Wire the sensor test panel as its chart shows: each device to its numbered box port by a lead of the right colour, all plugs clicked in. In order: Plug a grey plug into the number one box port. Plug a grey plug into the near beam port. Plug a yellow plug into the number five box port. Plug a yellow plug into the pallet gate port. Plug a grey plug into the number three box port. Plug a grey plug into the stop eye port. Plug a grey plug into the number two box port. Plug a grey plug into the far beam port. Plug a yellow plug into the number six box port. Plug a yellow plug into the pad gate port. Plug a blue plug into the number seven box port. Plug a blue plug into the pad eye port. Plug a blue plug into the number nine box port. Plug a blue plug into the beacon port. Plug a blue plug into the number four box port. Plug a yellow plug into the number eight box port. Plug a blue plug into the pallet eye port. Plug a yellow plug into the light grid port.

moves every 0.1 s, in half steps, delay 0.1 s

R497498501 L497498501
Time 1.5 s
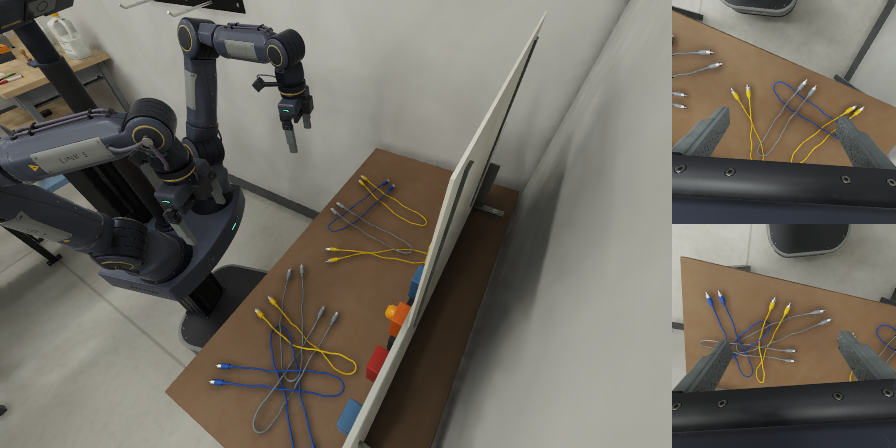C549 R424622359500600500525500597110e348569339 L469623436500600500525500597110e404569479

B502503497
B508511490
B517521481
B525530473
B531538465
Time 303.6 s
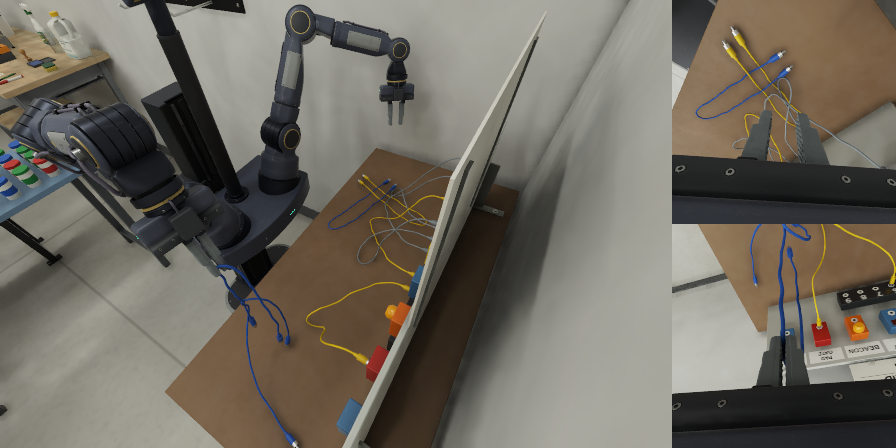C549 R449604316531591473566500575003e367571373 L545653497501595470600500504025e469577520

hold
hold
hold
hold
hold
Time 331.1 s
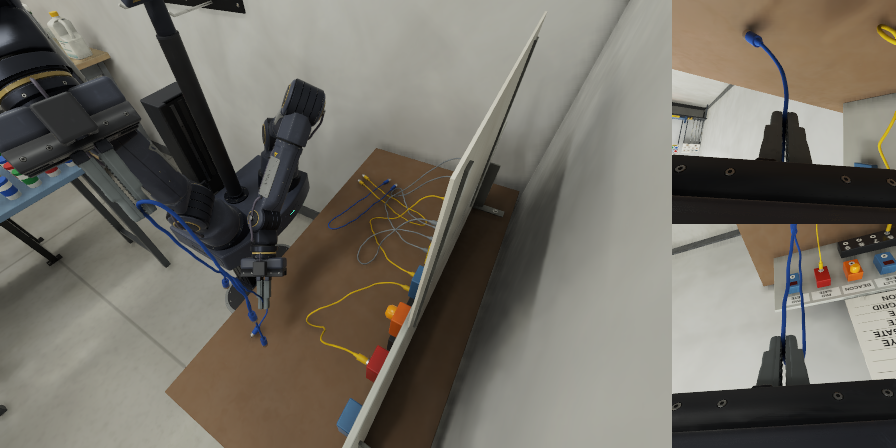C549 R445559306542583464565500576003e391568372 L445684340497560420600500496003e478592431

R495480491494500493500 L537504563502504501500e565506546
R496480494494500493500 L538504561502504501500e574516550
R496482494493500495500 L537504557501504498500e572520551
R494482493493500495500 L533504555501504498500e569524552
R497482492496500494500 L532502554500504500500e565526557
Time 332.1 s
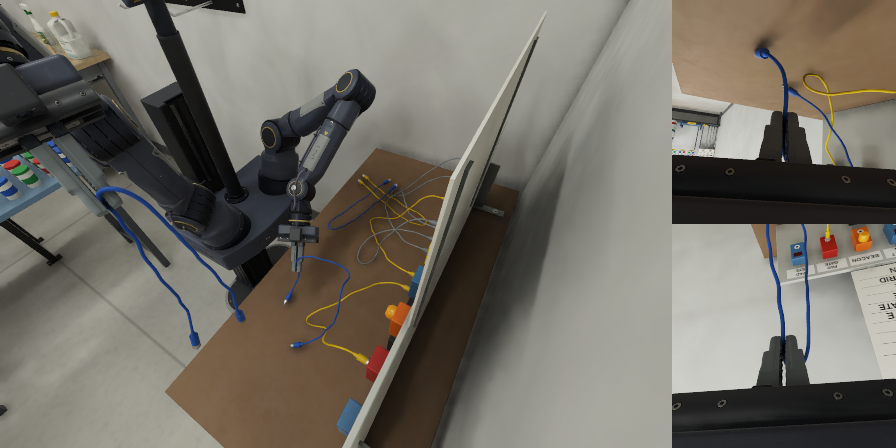C549 R444551300550575457565500576003e394569369 L463686367491562422599500489003e510602460

L511502520e516512524
Le505504509
hold
hold
L499498502
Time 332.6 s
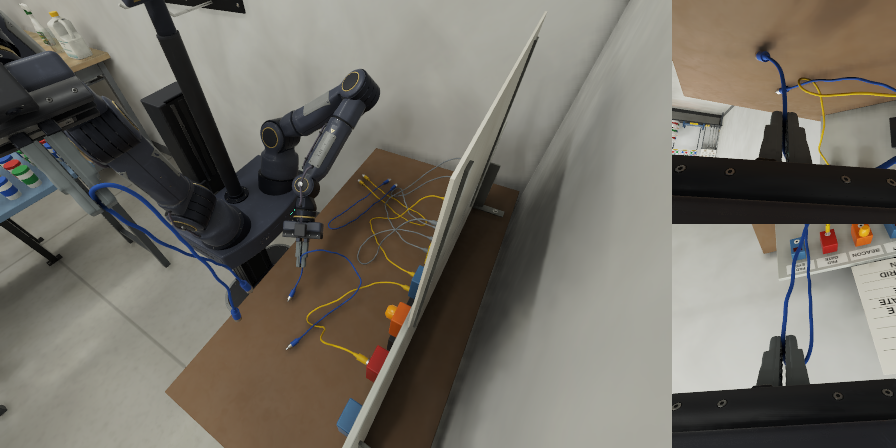C549 R444550300551574457565500576003e394569369 L465686370490562422599500488003e512603463

hold
R500498506
hold
R500496506
hold
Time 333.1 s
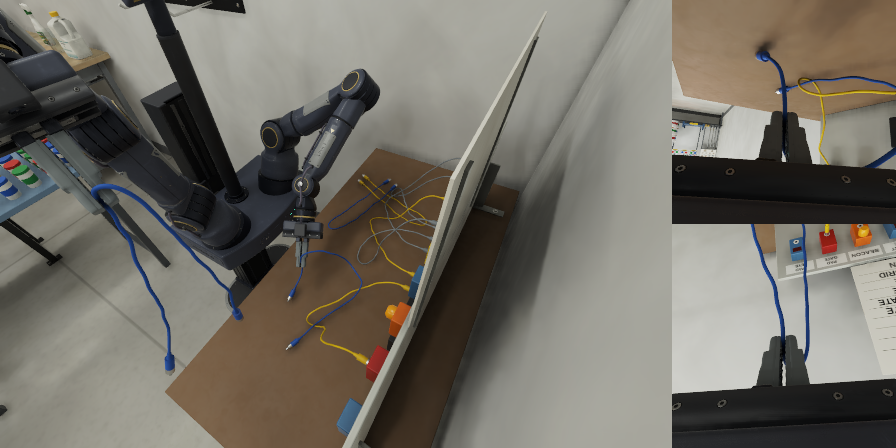C549 R444550301551574457565500576003e394569369 L465686370491562422599500488003e512603463

hold
hold
hold
hold
hold
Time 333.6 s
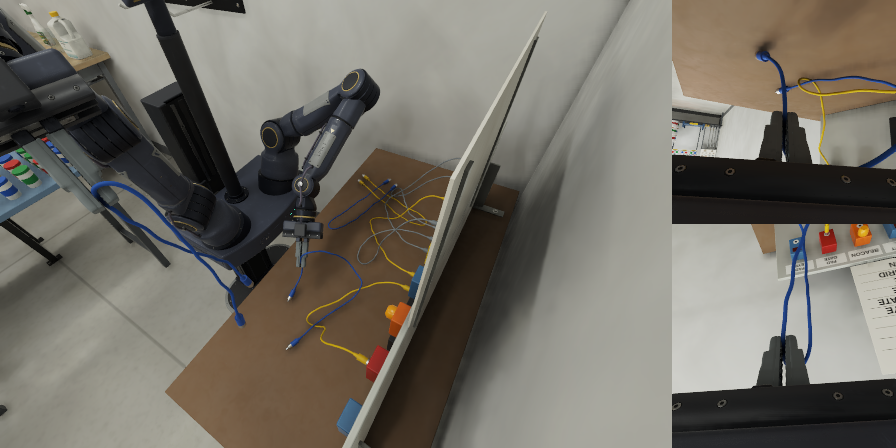C549 R444550300551574457565500576003e394569369 L465686370491562422599501488003e512603463

hold
hold
hold
hold
hold
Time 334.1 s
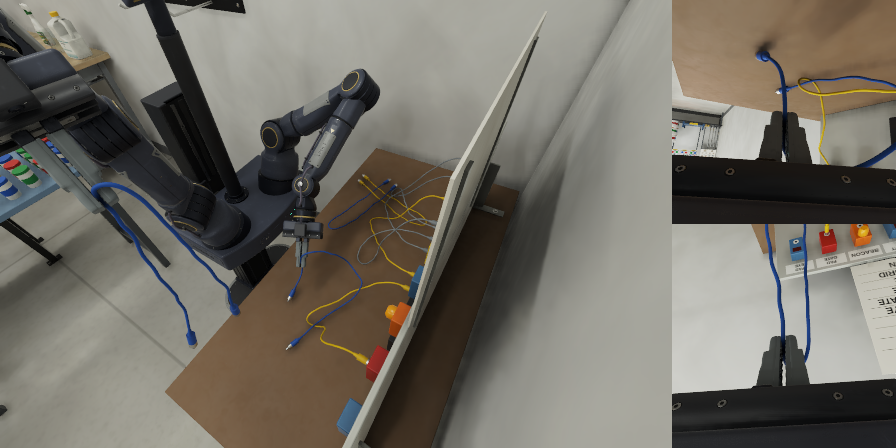C549 R444550300551574457565500576003e394569369 L465686370491562422599501488003e512603463

hold
hold
hold
hold
hold
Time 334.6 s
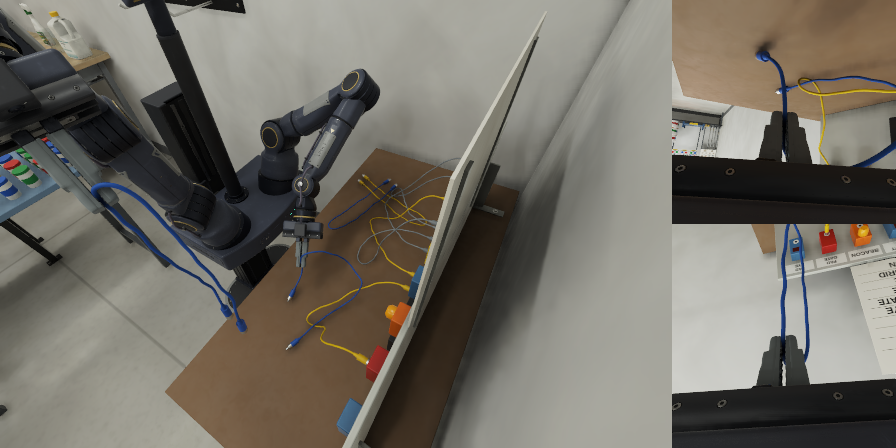C549 R444550300551574457565500576003e394569369 L465686370491562422599501488003e512603463

hold
hold
hold
hold
hold
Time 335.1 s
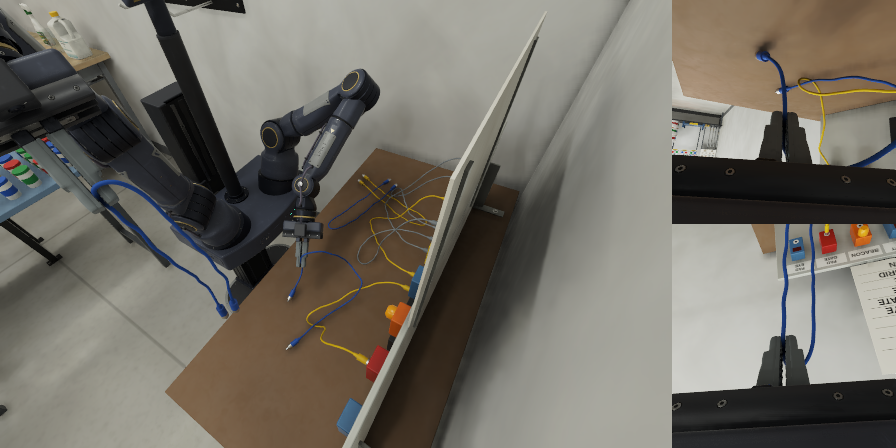C549 R444550300551574457565500576003e394569369 L465686370491562422599501488003e512603463

hold
hold
hold
hold
hold
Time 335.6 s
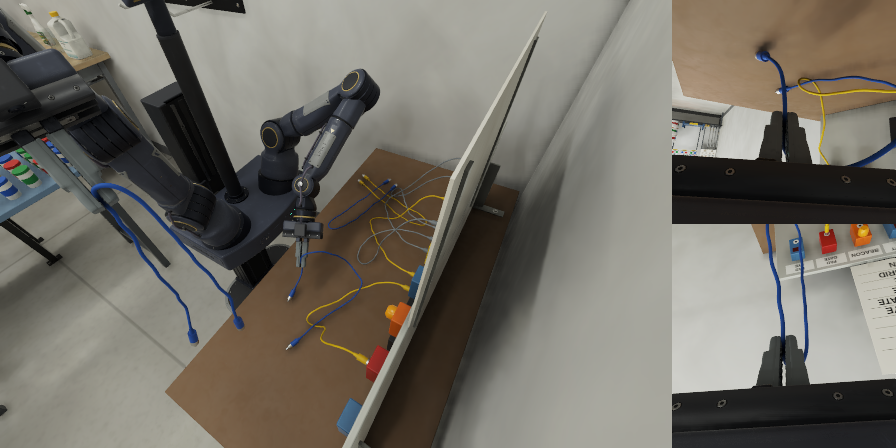C549 R444550300551574457565500576003e394569369 L465686370491562422599501488003e512603463

hold
hold
hold
hold
hold
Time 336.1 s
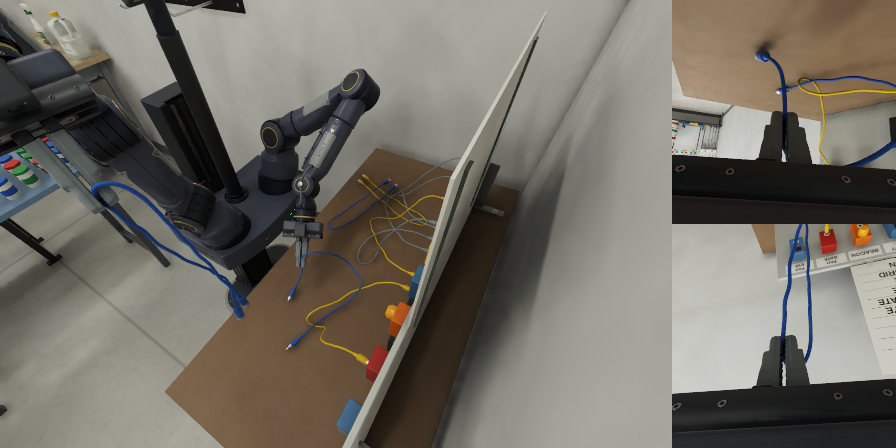C549 R444550300551574457565500576003e394569369 L465686370491562422599501488003e512603463

hold
hold
hold
hold
hold
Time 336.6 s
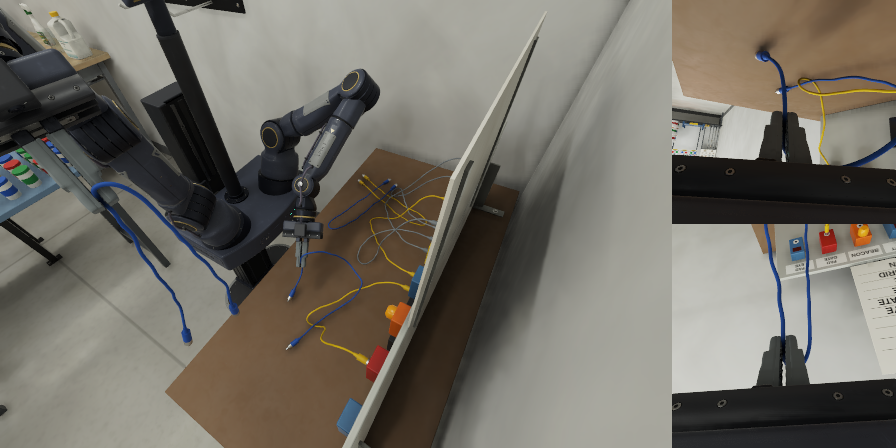C549 R444550300551574457565500576003e394569369 L465686370491562422599501488003e512603463

hold
hold
hold
hold
hold
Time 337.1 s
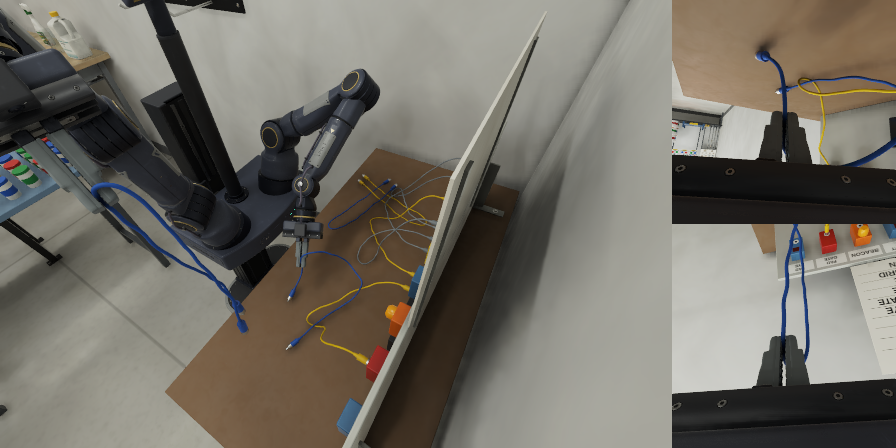C549 R444550300551574457565500576003e394569369 L465686370491562422599501488003e512603463

hold
hold
hold
hold
hold
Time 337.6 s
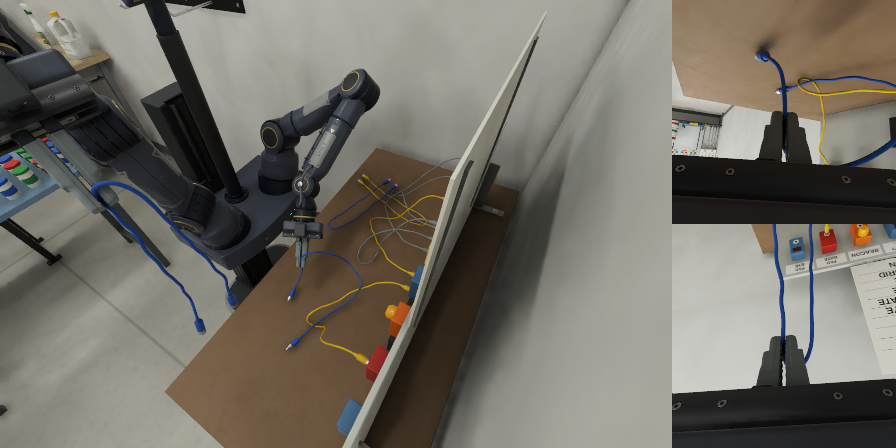C549 R444550300551574457565500576003e394569369 L465686370491562422599501488003e512603463

hold
hold
hold
hold
hold
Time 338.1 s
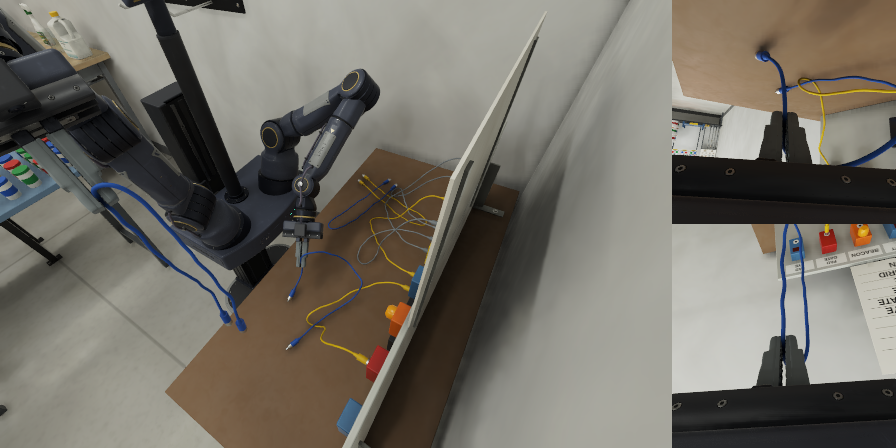C549 R444550300551574457565500576003e394569369 L465686370491562422599501488003e512603463

hold
hold
hold
hold
hold
